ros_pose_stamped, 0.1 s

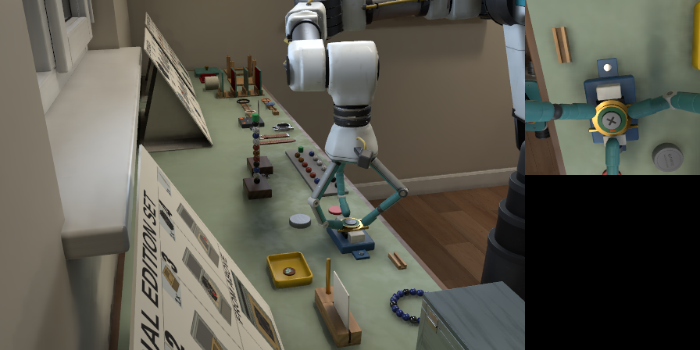R 441 152 764, -3 2 -100, 88 -48 -4, 39, tips 0 -26 167, 22 13 168, -22 13 168. Camera 637 915 1213, -5 -92 -40, -100 7 -2
pose: {position: {x: 0.4405, y: 0.1520, z: 0.7643}, orientation: {x: -0.859, y: -0.511, z: 0.009, w: 0.017}}
gripper: {position: 0.0387}
thumb: {thumb_x: 0.0000, thumb_y: -0.0260, thumb_z: 0.1672}
index: {index_x: 0.0221, index_y: 0.0126, index_z: 0.1676}
middle: {middle_x: -0.0223, middle_y: 0.0130, middle_z: 0.1675}

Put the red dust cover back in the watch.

pose: {position: {x: 0.4405, y: 0.1520, z: 0.7642}, orientation: {x: -0.859, y: -0.511, z: 0.009, w: 0.017}}
gripper: {position: 0.0413}
thumb: {thumb_x: 0.0000, thumb_y: -0.0269, thumb_z: 0.1673}
index: {index_x: 0.0232, index_y: 0.0136, index_z: 0.1676}
middle: {middle_x: -0.0244, middle_y: 0.0142, middle_z: 0.1678}
